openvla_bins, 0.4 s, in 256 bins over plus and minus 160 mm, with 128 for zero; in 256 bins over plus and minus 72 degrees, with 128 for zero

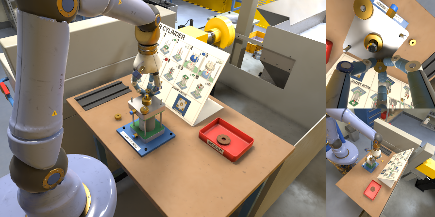R -51 -62 835, -3 77 64, -67 -49 56, 19, tips 0 -18 145, 15 6 144, -13 12 145. Base. Camera 646, 3 -77 -64

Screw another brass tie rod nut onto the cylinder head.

128 127 128 127 147 144 7 128 126 130 129 130 130 126 127 130 128 128 128
